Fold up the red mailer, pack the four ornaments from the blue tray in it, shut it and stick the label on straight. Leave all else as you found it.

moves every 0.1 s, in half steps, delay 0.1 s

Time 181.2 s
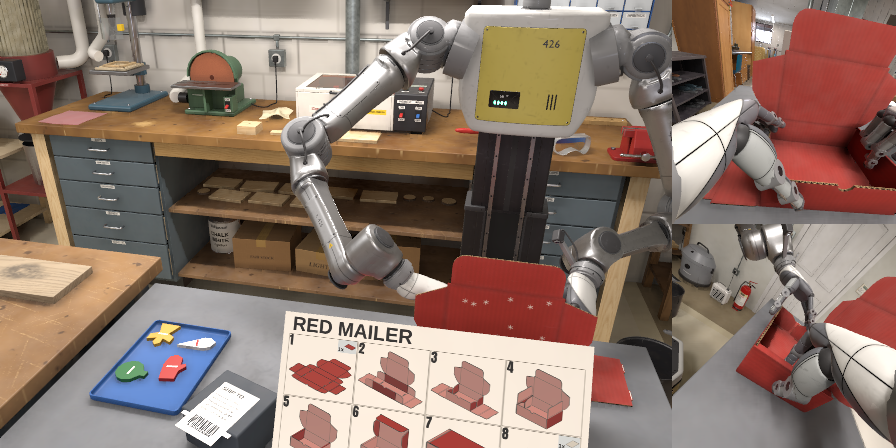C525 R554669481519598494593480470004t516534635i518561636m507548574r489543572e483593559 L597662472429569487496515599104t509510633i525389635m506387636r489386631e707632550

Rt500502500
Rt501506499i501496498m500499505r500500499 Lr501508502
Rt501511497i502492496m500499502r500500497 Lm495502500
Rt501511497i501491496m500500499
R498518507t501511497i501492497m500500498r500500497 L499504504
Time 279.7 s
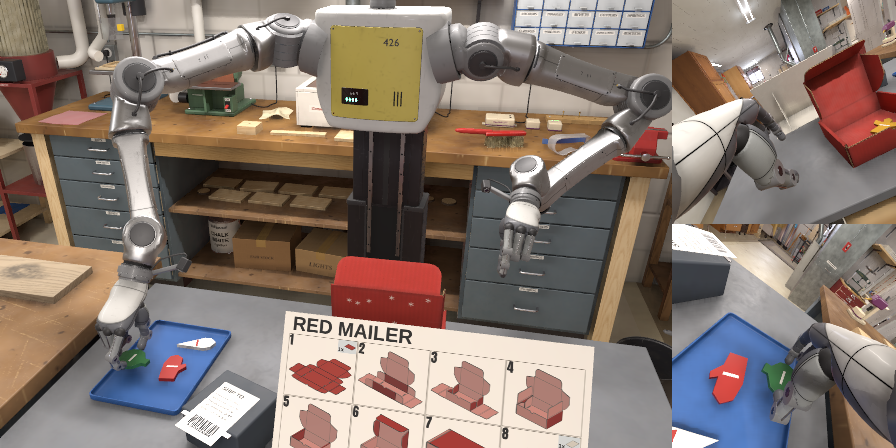C525 R402670464500600499465499406029t514519623i517580624m507549569r489546561e394558552 L584639496474589463518542589034t513484634i516414636m507453581r489456572e676571570

R536488517500498500500
R552484523500496500500
R563484526500496500500
R571486530500496500500e504484493
R574488535502494499500
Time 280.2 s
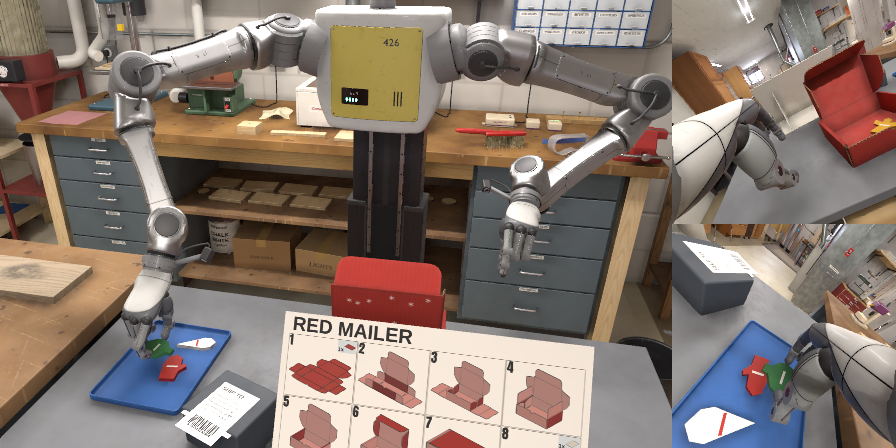C525 R415666469500600498468498405029t514519623i517580624m507549569r489546561e393555553 L584639496474589463518542589034t513484634i516414636m507453581r489456572e676571570

R579486536502494499500
R581484536502494499500
R580484534502494499500e514494482
R578486532500494500500e518494476
R575486531500494500500
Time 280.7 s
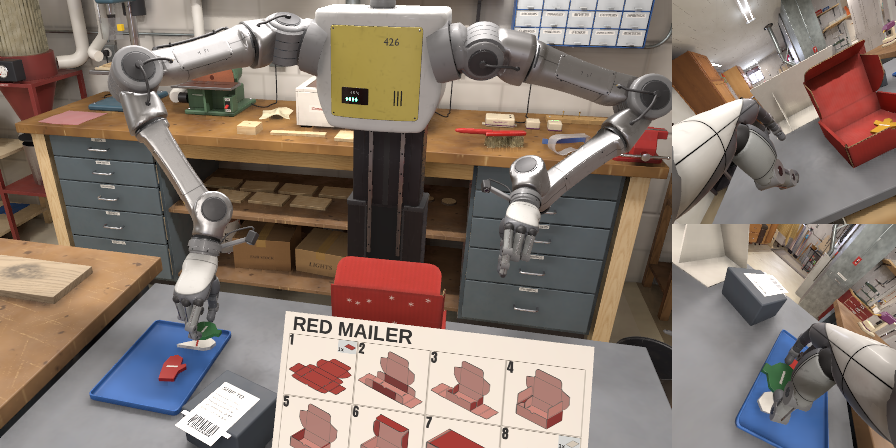C525 R436663478500600499473499404029t514519623i517580624m507549569r489546561e395553550 L584639496474589463518542589034t513484634i516414636m507453581r489456572e676571570

R574482533502494499500
R575482537
R577482539502496499500e524502475
R576482535502494499500e525496472
R573484531502494499500e529502471
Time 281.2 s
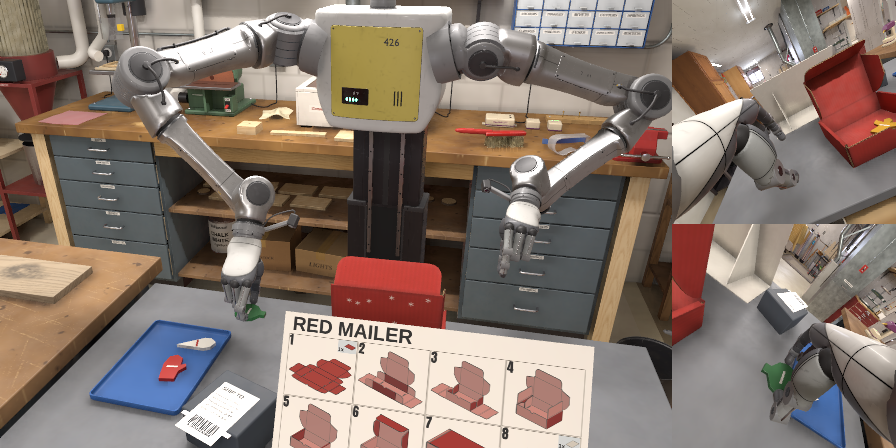C525 R458658487500600500477500403029t514519623i517580624m507549569r489546561e399552545 L584639496474589463518542589034t513484634i516414636m507453581r489456572e676571570

R576486533500494500500t501507498m500500499r500501499e531506471
R579486536500496500500e538510466
R576484535502496499500e542508465
R575482531502494499500e543508467
R576486518e549512466
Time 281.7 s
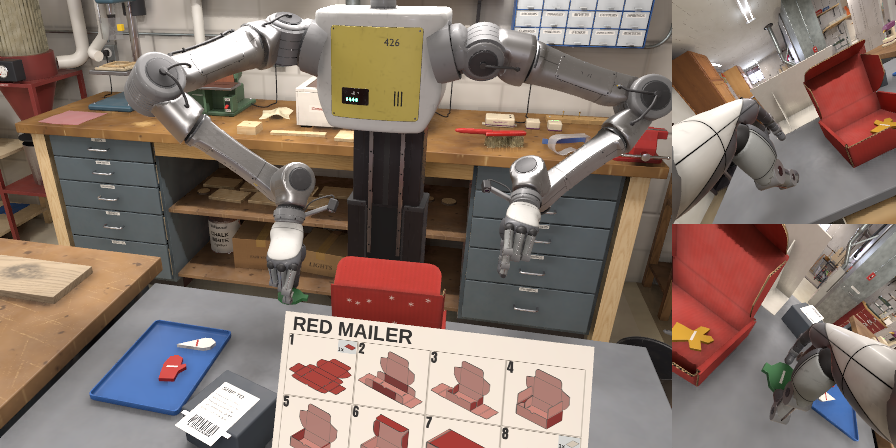C525 R479654496500600500482500402029t515520623i517580624m507549568r489547560e409554537 L584640496474589463518542589034t513484634i516414636m507453581r489456572e676571570

R578494503e560514461
R580498490500498500500e566516461
R584498487e570514462
R580496488e571512466
R578494489e569510470
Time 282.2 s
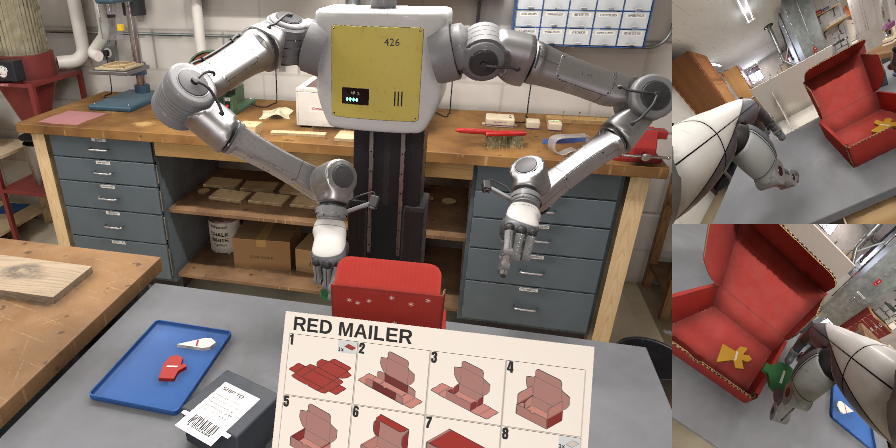C525 R501653494500600501484501401029t515520623i517580624m507549568r489547560e425558526 L584640496474589463518542589034t513484634i516414636m507453581r489456572e676571570

R579494484499498498500e570512474
R581500484e570510476
R581502486e573512480
R581502486e579518484
R578504482498498501500e573516488
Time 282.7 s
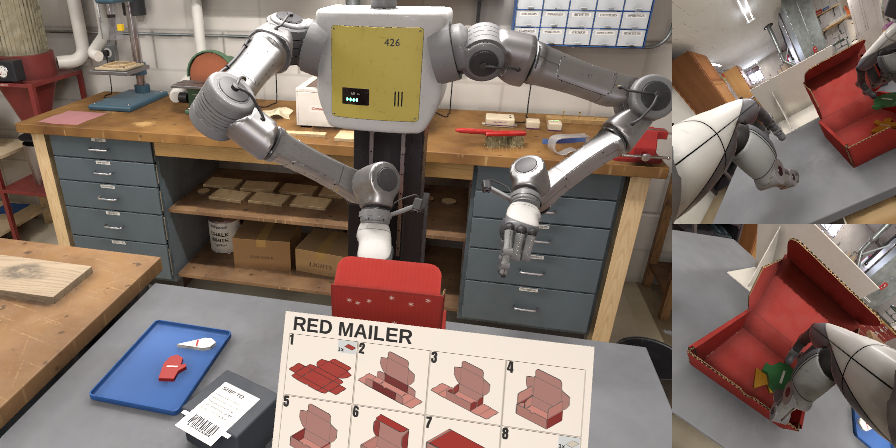C525 R523653490501600501485501401029t515520623i517580624m507549568r489547560e445561519 L584640496474589463518542589034t513484634i516414636m507453581r489456572e676571570

R573508478e573520492
R553520467e560524498
R529536456e542526503
R509552458e527534507
R495560468e518544512
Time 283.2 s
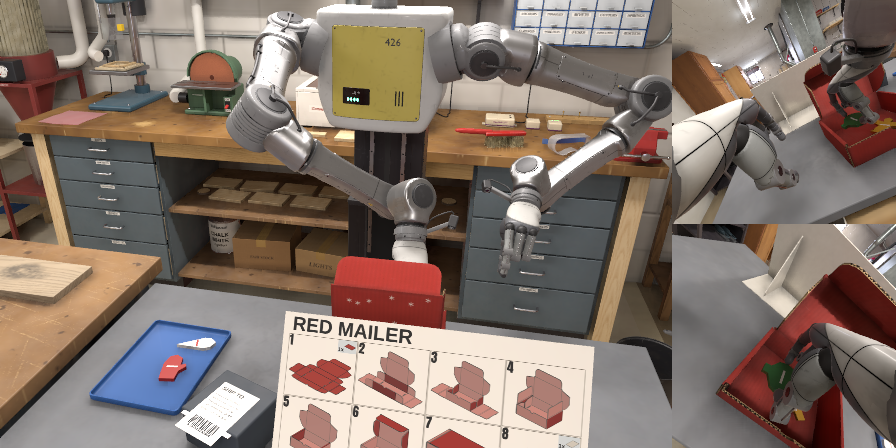C525 R538660480500600501485501401029t515520623i517580624m507549568r489547560e462566518 L584640496474589463518542589034t513484634i516414636m507453581r489456572e676571570

R494560485e512544513
R493554498e510542514
R497544503e510534512
R496532501
R499518502
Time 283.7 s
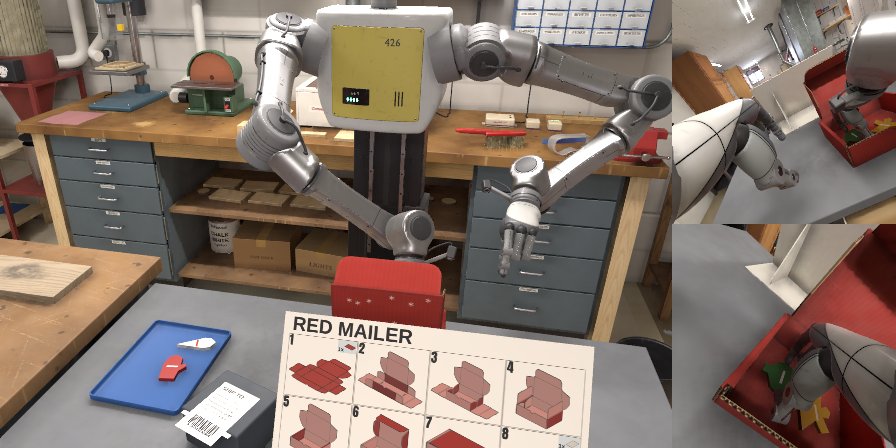C525 R538674477500600501486501401029t515520623i517580624m507549568r489547560e466577521 L584639496474589463518542589034t513484634i516414636m507453581r489456572e676571570

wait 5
R497500503
hold
hold
hold
R499496502t501511498i501487496m500500501r500499501
R498494501t501511498
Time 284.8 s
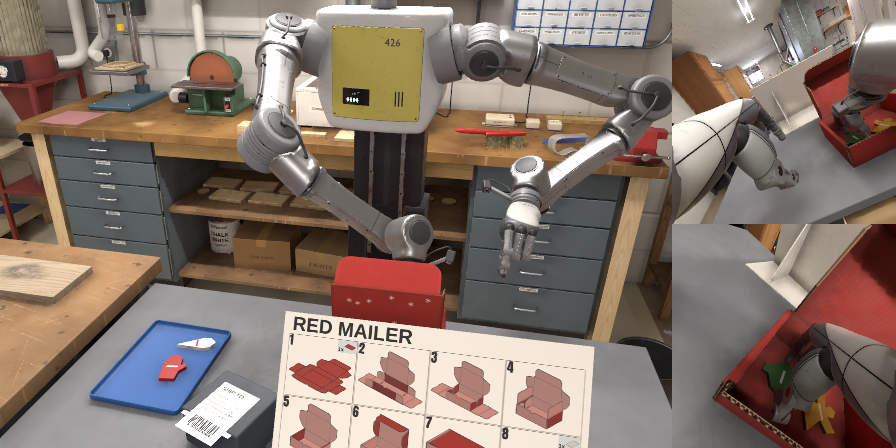C525 R538676477500600500486500401029t515520623i517580624m507549568r489547560e466579522 L584640496474589463518542589034t513484634i516414636m507453581r489456572e676572570

R498492501t501504499i501496499
R499490502t500499500i500501500m500500499r500501499
hold
R500490500t500499501i500502500
R500460500t499497503i500504502m500499503r500498503
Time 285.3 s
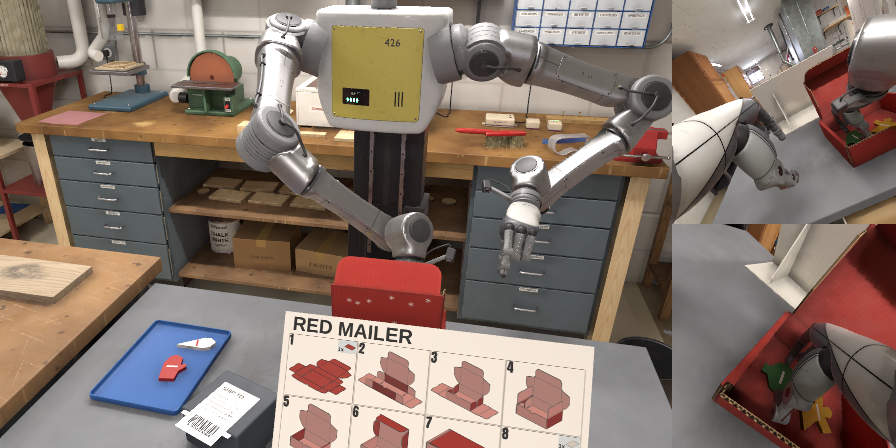C525 R538675477500600501486501401029t515519623i517580624m507549568r489547560e466578521 L584640496474589463518542589034t513484634i516414636m507453581r489456572e676572570

R501426504t499494506i500507505m500499506r500499505e489448482
R502410522t498490507i500508507m500500506r500499506e484438482
R497412542t499495504m500500507r500499506e479442485
R474434557i500502502m500500506r500499505e462456492
R446460565m500499505r500498504e442470500
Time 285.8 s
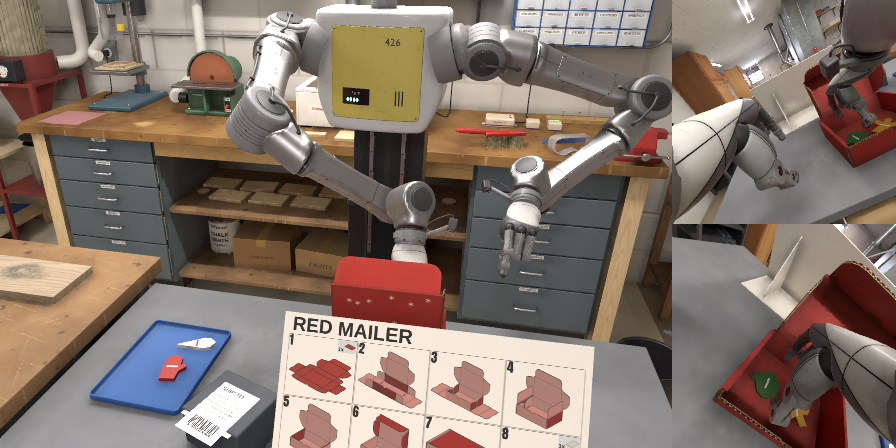C525 R538657481501600500486500401043t512510630i517590631m507548575r489545567e461566518 L584640496474589463518542589034t513484634i516414636m507453581r489456572e676571570

R417482552e426482508
R397496533e413486516
R391502524e406484522
R394500523e408486528
R397498525e411480531
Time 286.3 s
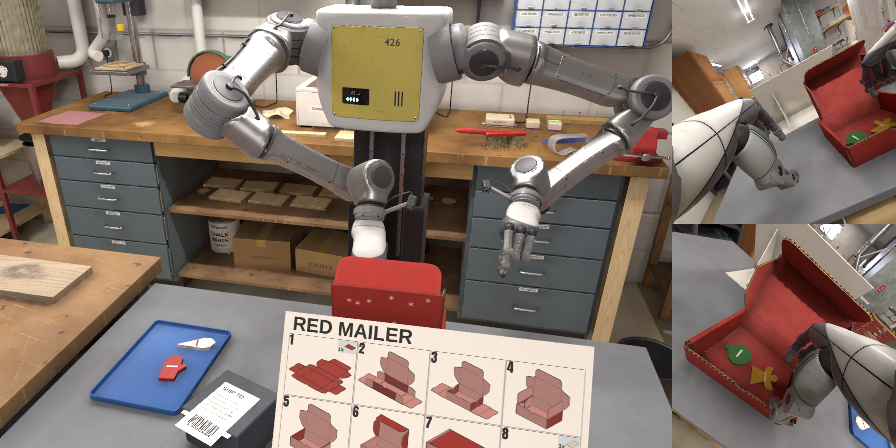C525 R516652492501600500486500401042t512511630i517591631m507547580r489543571e439560521 L584640496474589463518542589034t513484634i516414636m507453581r489456572e676572570

R399498526e413480537
R401498526e416482542
R398500520t501502498i500498498e418482548
R397506502502502499500t500503500i500497500e426478548
R398510483502504499500t500509499i500491499m500500498r500500498e438476544
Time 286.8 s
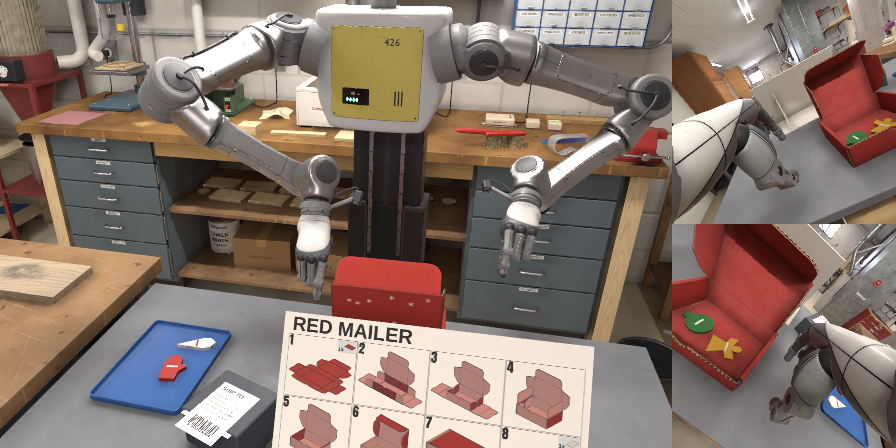C525 R488652498500600500486500401041t513512630i517590631m507547580r489543571e415555532 L584639496474589463518542589034t513484634i516414636m507453581r489456572e676571570

R397516475500504500500t501502497i500498497m499500500r500500501e444482545
R399522474t500504499i500497499m500500499r500501500e447494548
R399524474500504500500t499495500i499504499m500500501r500500501e453498546
R399524474t500499497i500499496e461494540
R399520474498504501500t501502495i500498495e467492536
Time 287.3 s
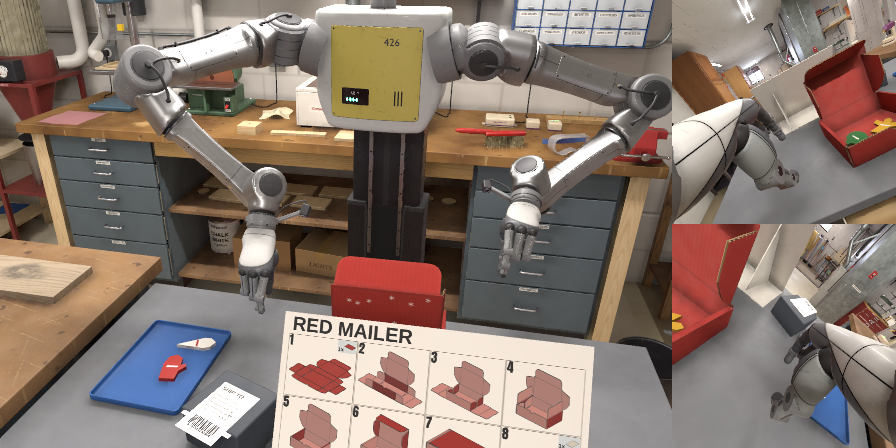C525 R460657491501600501483501402034t513516628i516585629m507547579r489544571e399551545 L584639496474589463518542589034t513484634i516414636m507453581r489456572e676571570

R401516472498504501500t500504499i500498500
R403516471t501511499i501491499m500500498r500500498
R408520474500504500500t500500499i500498498m500500501r500500501
R442532487t500500497m500500501r500500501e492522515
R483540499e504534501
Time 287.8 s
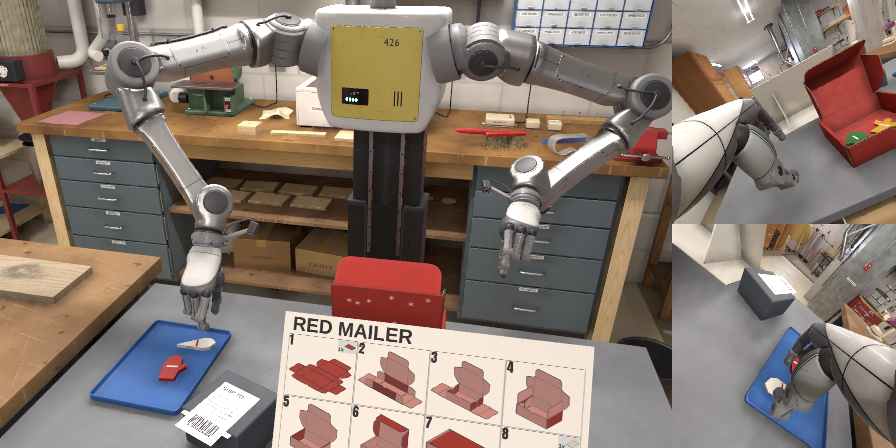C525 R434663483500600501480501402024t515522624i517578624m507547579r489543570e391551554 L584639496474589463518542589034t513484634i516414636m507453581r489456572e676571570

R501530504e507528496
hold
hold
hold
hold
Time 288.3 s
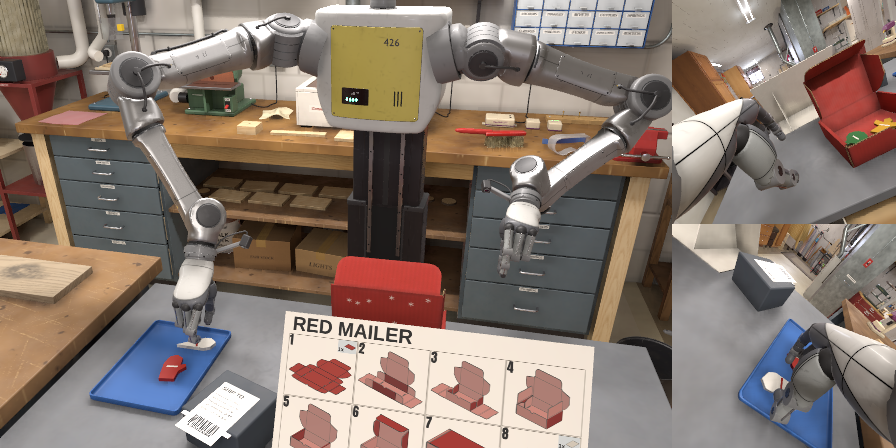C525 R432669483500600501479501402028t515520622i516581623m507547580r489543572e392556554 L584639496474589463518542589034t513484634i516414636m507453581r489456572e676571570

hold
hold
hold
R500498500
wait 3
R500518506498500501500
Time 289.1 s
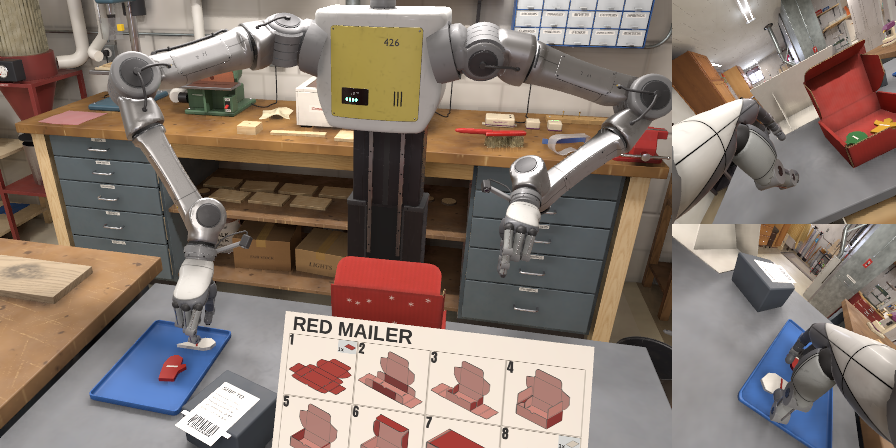C525 R432669483500600501479501402028t515520622i516581623m507547580r489543572e392556554 L584639496474589463518542589034t513484634i516414636m507453581r489456572e676571570

R499538511496500499500
R498542509496500499500
R497534505
R499518502e507516496
hold
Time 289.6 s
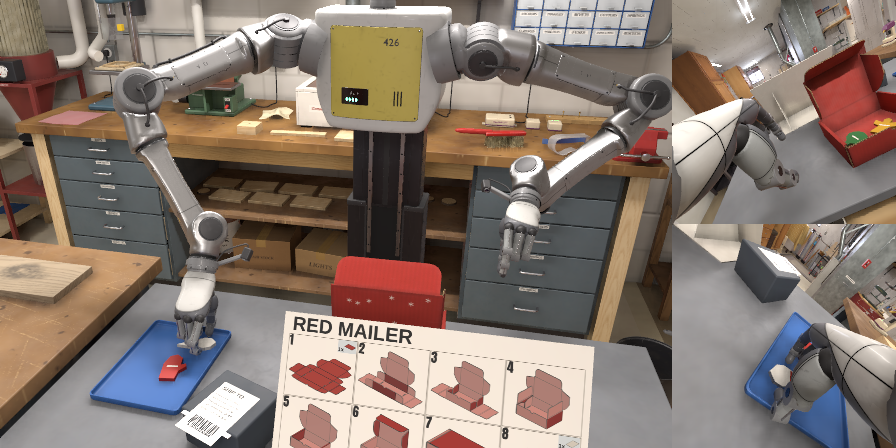C525 R431677484501600499479499402027t515521622i516581623m507547580r489543572e393564556 L584639496474589463518542589034t513484634i516414636m507453581r489456572e676571570

hold
hold
Ri500498500
Rt501503500i501495500
R500504506
Rt501504500i501495500
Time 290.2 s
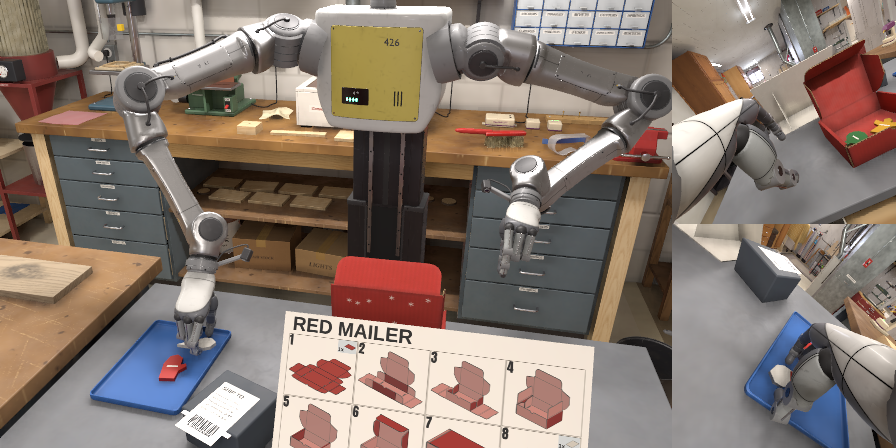C525 R431677483501600499479500402026t515521622i517579623m507547580r489543572e393563555 L584640496474589463518542589034t513484634i516414636m507453581r489456572e676571570

Rt500504500i500495500
Rt500504500i500495500
Rt500504500i500495500
Rt501504500i501495500
Rt500501500i500499499
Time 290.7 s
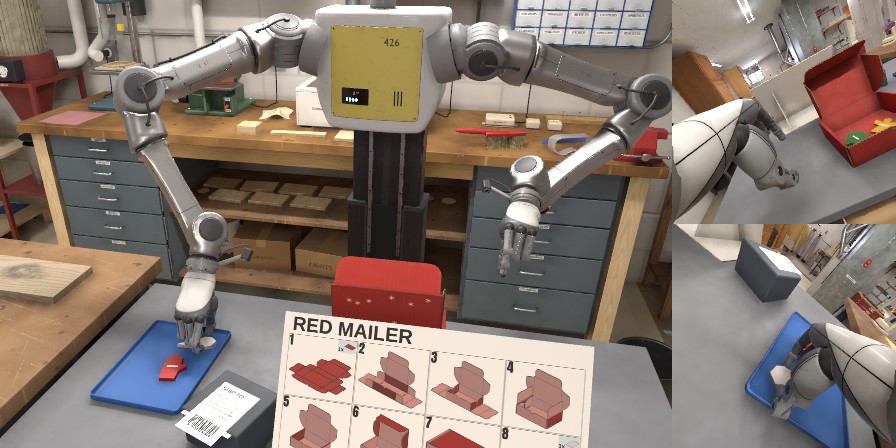C525 R431677484500600499479499402017t516526622i518572624m507547580r489543572e393564555 L584639496474589463518542589034t513484634i516414636m507453581r489456572e676571570

Rt500503499i501496498m500500497r500500497
Rt500504499
Rt500505500m500500496r500500497
Ri500496499m500500497r500500497
Rm500500497r500500497
Rm500500497r500500497
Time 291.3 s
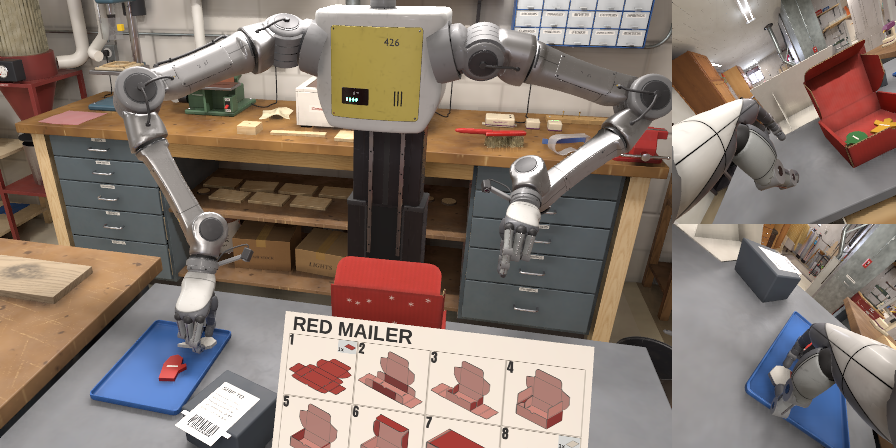C525 R431677484501600499479499402016t516526622i518571623m507547576r489543568e393564556 L584639496474589463518542589034t513484634i516414636m507453581r489456572e676571570

Rt500504499m500500497r500500497
R499496504m500500497r500501497
R497488505
R499482502t500505499i501495499m500501498r500501499
R499480502t500505499r500502499
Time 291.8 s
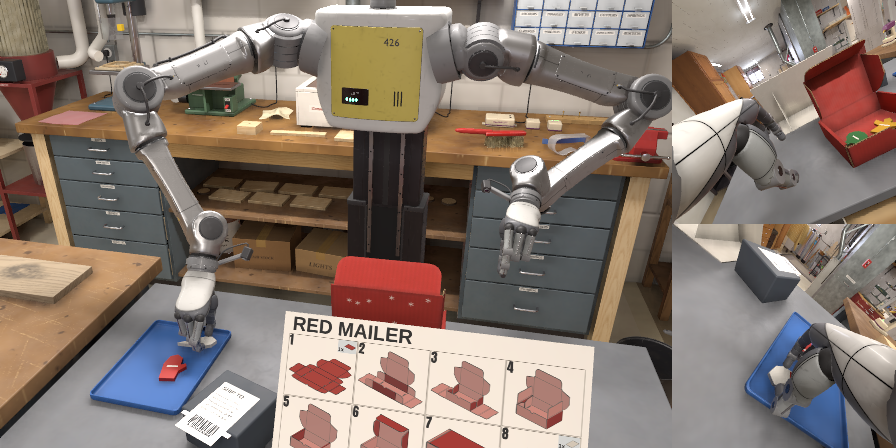C525 R431676484501600499479499402015t516527622i518570623m507547571r489544563e392563556 L584640496474589463518542589034t513484634i516414636m507453581r489456572e676571570

R502474501
R506472500
R504482501
R501494502
hold
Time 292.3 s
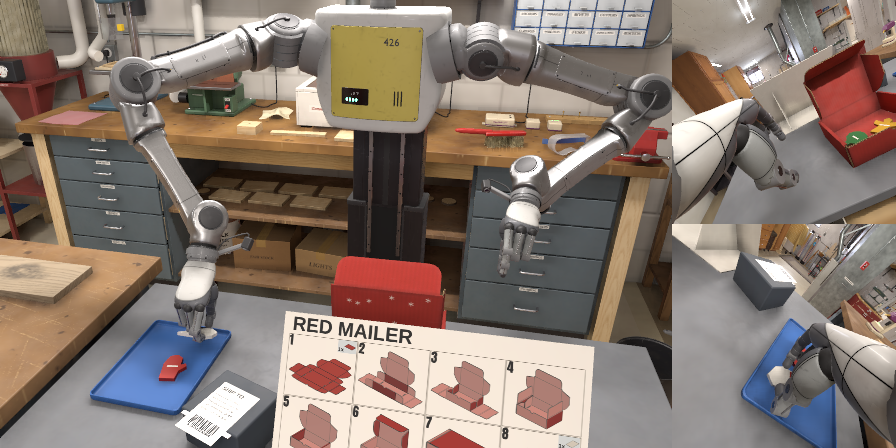C525 R432671484500600499479499402016t516527622i518570623m507548570r489546562e391559556 L584639496474589463518542589034t513484634i516414636m507453581r489456572e676571570

hold
R521490509e507492488
R544480515
R562476520
R573478523500498500500
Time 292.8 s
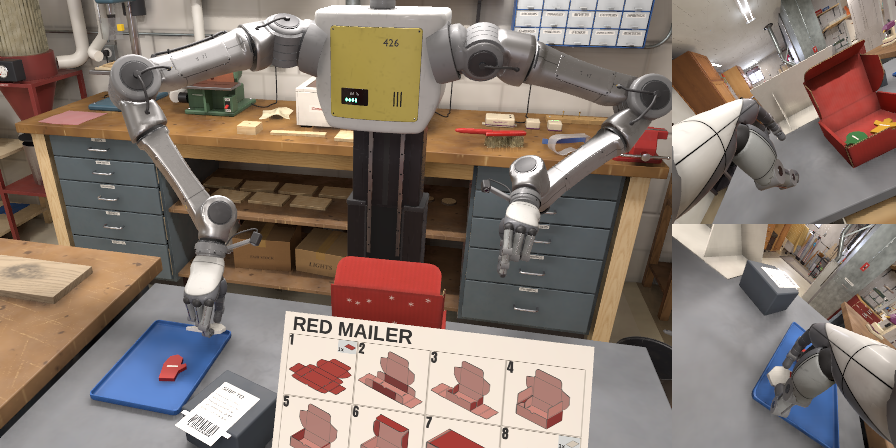C525 R436669485501600498479499402016t516527622i518570623m507548570r489546562e392557554 L584639496474589463518542589034t513484634i516414636m507453581r489456572e676571570

R581478523502496499500e526492466
R583478522502496501500e532494460
R581478523e533498462
R579478524502498499500e533500464
R577474524502496499500e534500466
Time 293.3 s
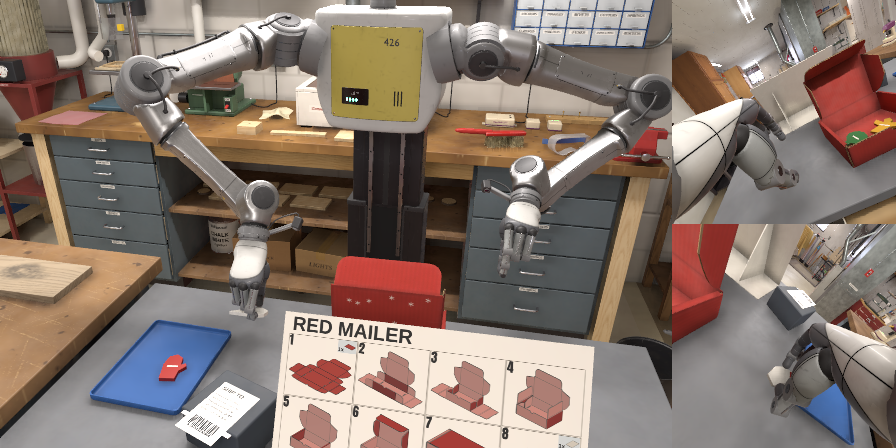C525 R460662492500600499481499402016t516527622i518570623m507548570r489546562e399557546 L584640496474589463518542589034t513484634i516414636m507453581r489456572e676571570

R576470527e536498465
R575470525500496500500e538498465
R577474522e544502463
R577484514502498499500e551508461
R578492503e561512458
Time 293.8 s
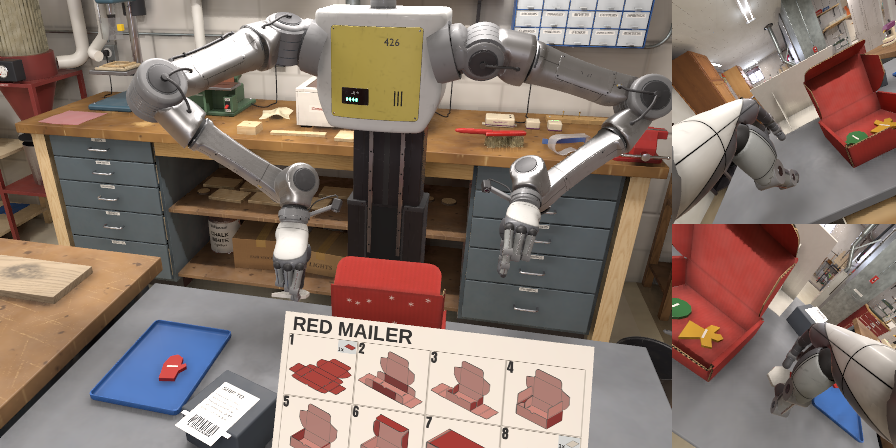C525 R479656497501600500484500401016t516527622i518570623m507548570r489546562e409557537 L584639496474589463518542589034t513484634i516414636m507453581r489456572e676571570

R581494494e565516459
R582494489e568518462
R581496486e571512464
R581498486e574512467
R581498486e573514471
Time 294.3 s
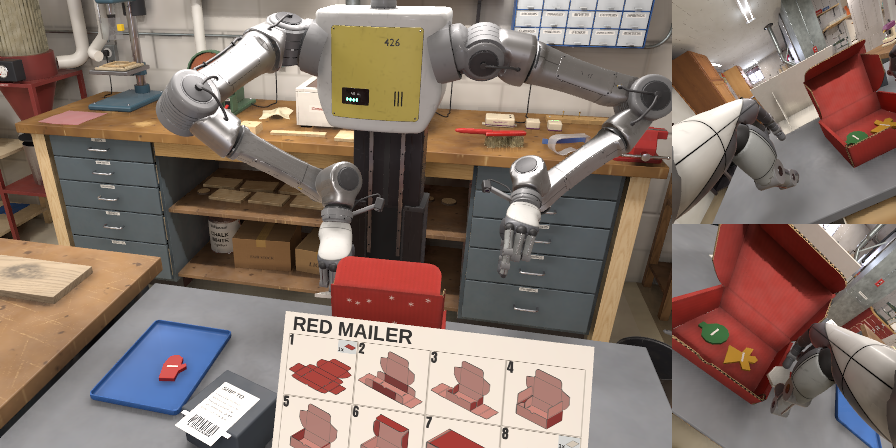C525 R504655494500600501485501401016t516527622i518570623m507548570r489546562e427561526 L584640496474589463518542589034t513484634i516414636m507453581r489456572e676571570

R581500486e574516475
R581498484e575514479
R581494486498498501500e572508482
R584492487e577510485
R581498486e574512490
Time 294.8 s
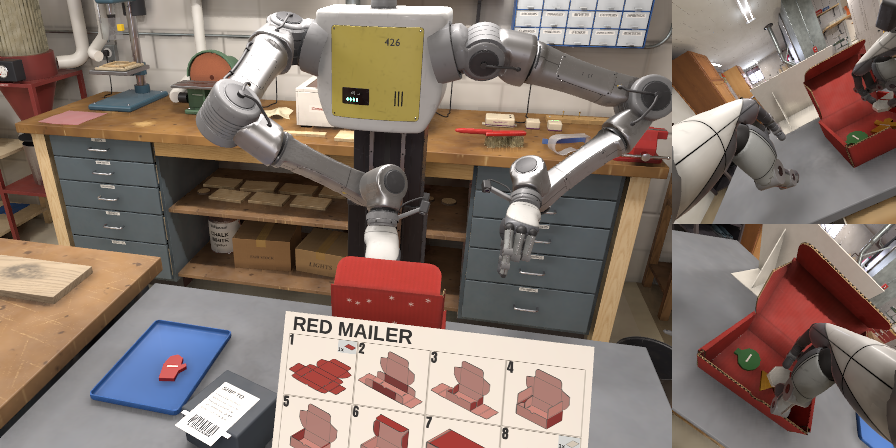C525 R527654490500600501485501401016t516527622i518570623m507548570r489546562e448564519 L584640496474589463518542589034t513484634i516414636m507453581r489456572e676571570

R566510469499500498500e563514495
R545524454e552520500
R517544450e533528505
R494560456
R489566476
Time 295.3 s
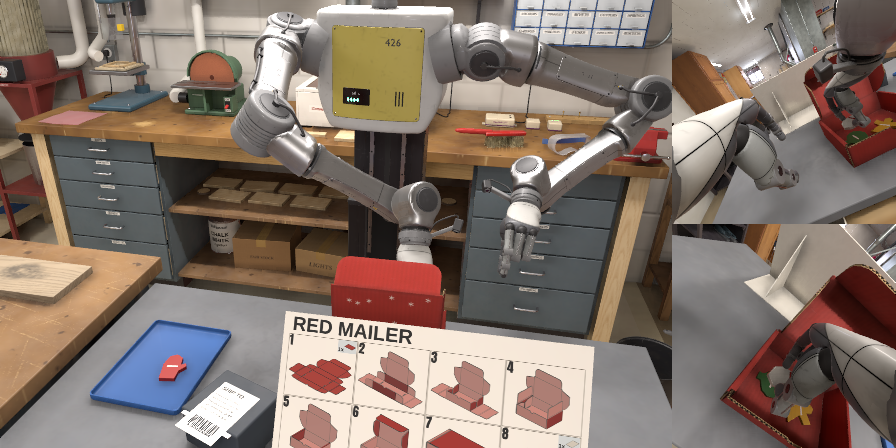C525 R540662479500600502485502401016t516527622i518570623m507548570r489546562e464569518 L584640496474589463518542589034t513484634i516414636m507453581r489456572e676572570

R495560495
R497548503e514534513
R497534503
R497516503
hold
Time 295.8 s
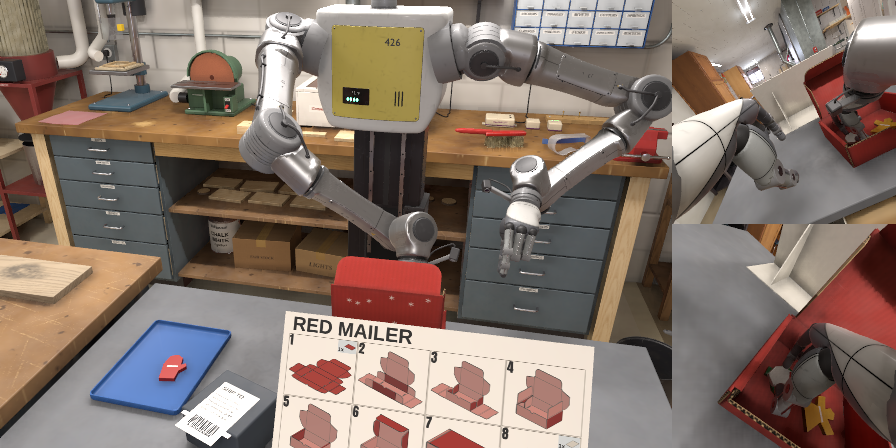C525 R540675477500600501485501401016t516527621i518570624m507548570r489546562e467579522 L584639496474589463518542589034t513484634i516414636m507453581r489456572e676571570

hold
R499498502
hold
hold
hold
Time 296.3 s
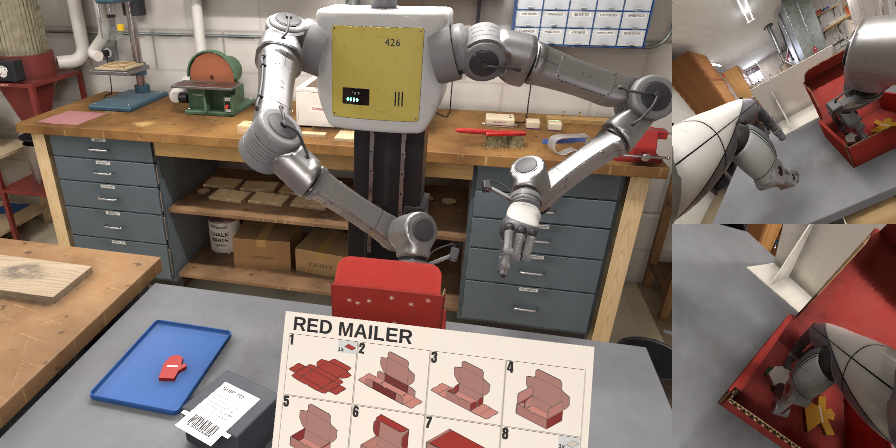C525 R540675477501600501485501401016t516527622i518570624m507548570r489546562e467579522 L584640496474589463518542589034t513484634i516414636m507453581r489456572e676572570

R499498502
hold
hold
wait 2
R499500502i500496499m500500501r500499501
R500502500m500500502r500499502
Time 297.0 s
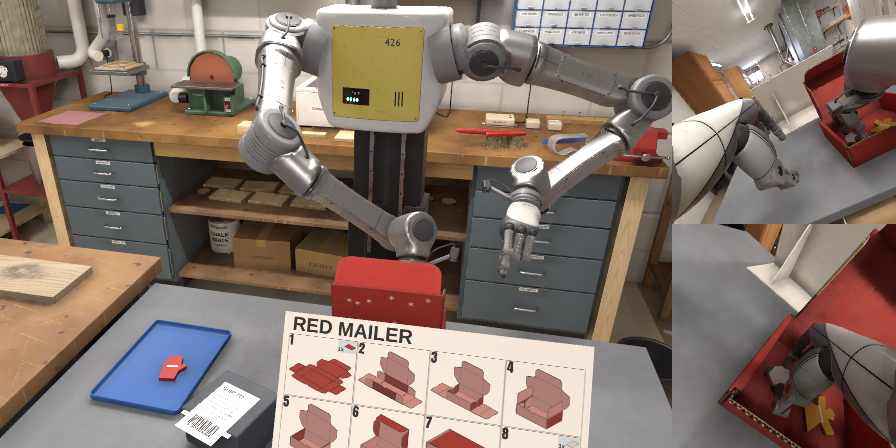C525 R540675477501600501485501401016t516527622i518570624m507548570r489546562e467579522 L584640496474589463518542589034t513484634i516414636m507453581r489456572e676571570

R500502500t500502500i500498500m500500501r500500501
R498502501t500500501i501500500m500500499r500501499
Rt500499500
Rt500499500i500501499
Rt500498500
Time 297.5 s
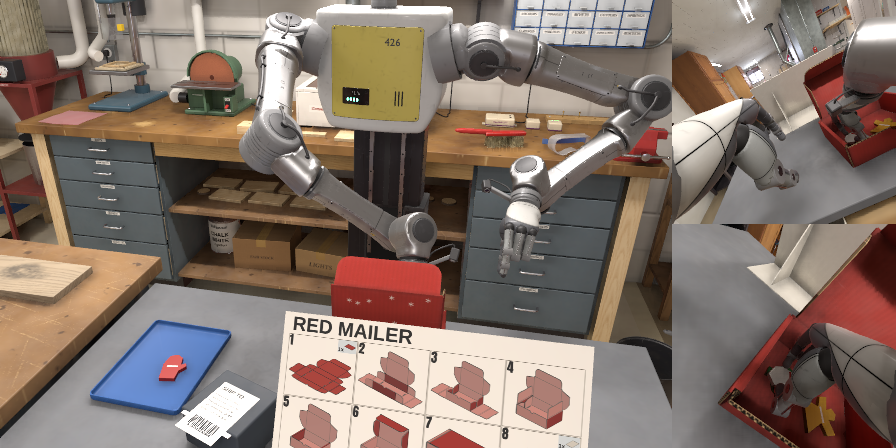C525 R540675476501600501485501401016t516527622i518571624m507548571r489546562e467579522 L584639496474589463518542589034t513484634i516414636m507453581r489456572e676572570

Rt500498500i500502500
Rt499494500i499506500m500500501r500499501
Rt499492501i499509500m500499505r500498505
Rt499495501m500500506r500499506
Rt500499500i499504500m500500506r500499506
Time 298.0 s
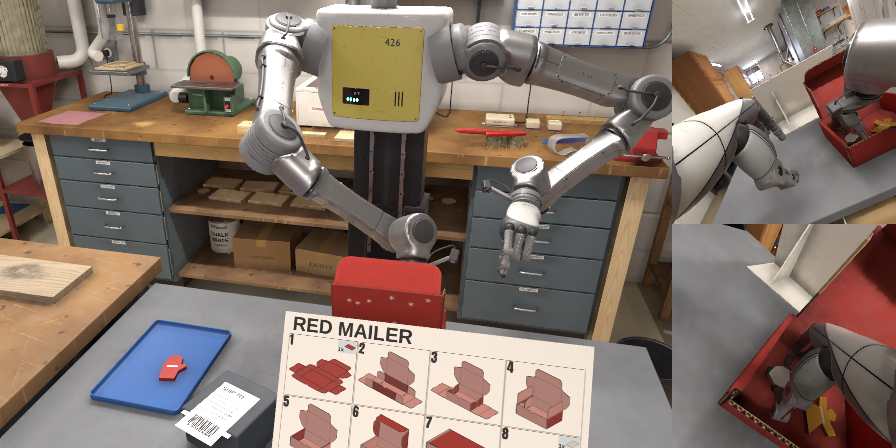C525 R540675476501600501485501401026t515521622i517578623m507547572r489545564e467580522 L584640496474589463518542589034t513484634i516414636m507453581r489456572e676571570

Rm500500505r500499504
Rt500501500r500499503
Rm500500502
hold
R497474505
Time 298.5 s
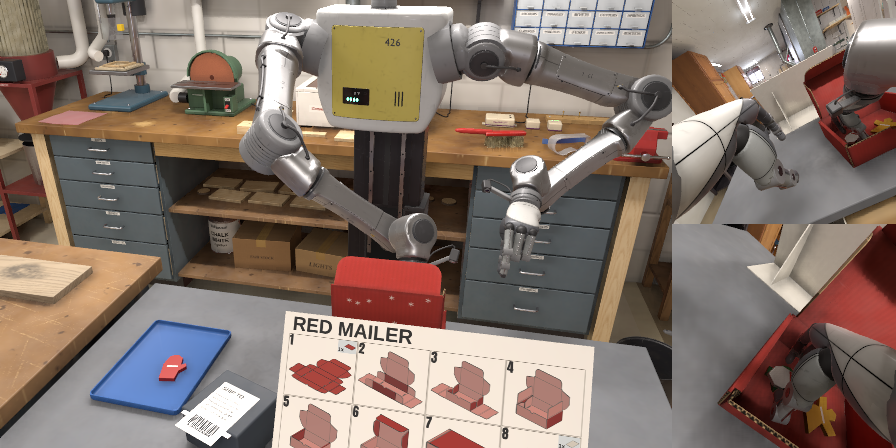C525 R540675476501600501485501401029t515520622i516582623m507547580r489543571e467580522 L584640496474589463518542589034t513484634i516414636m507453581r489456572e676571570

R495436505
R495416520e480444481
R495416543e481444483
R479434558500498500500e462456490
R449460564501494502500e439470498
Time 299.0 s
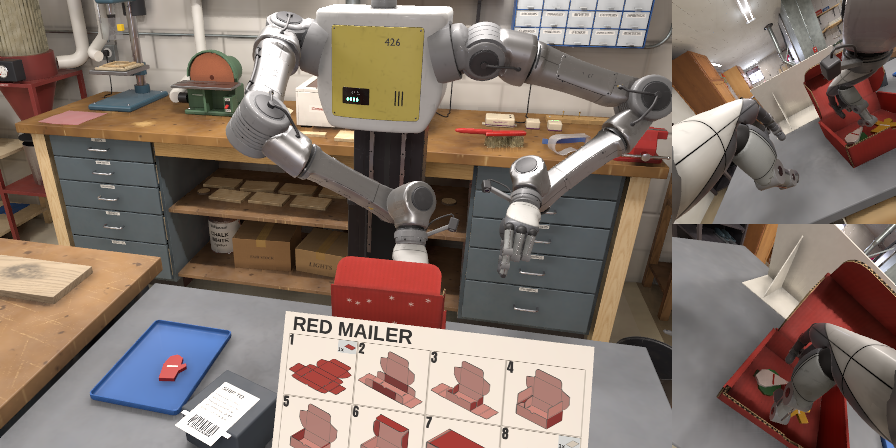C525 R539658482501600500486500401029t515520622i516582623m507547580r489544571e462570519 L584640496474589463518542589034t513484634i516414636m507453581r489456572e676571570

R421482553502490501500e421474506
R404494535502484501500e404474514
R393498526502480501500e394472523
R391498526502478499500e391472533
R393496526500478500500e392468538
